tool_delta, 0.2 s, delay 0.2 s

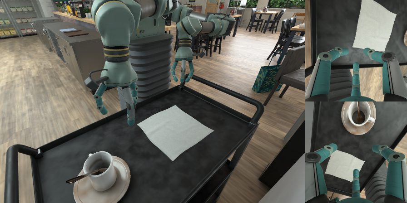R -96 270 342, -4 99 -11, -52 7 85, 94, tips 0 -60 147, 46 26 147, -45 26 147. L 138 328 654, -7 91 -40, -14 -40 -90, 43, tips 0 30 147, 26 -15 147, -25 -15 147. Camera 1279, -1 57 82, 100 2 0

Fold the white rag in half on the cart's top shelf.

R479530516498487535468t500514500i484491500m516490500 L495500512500500500501t500500500i500500500m500500500
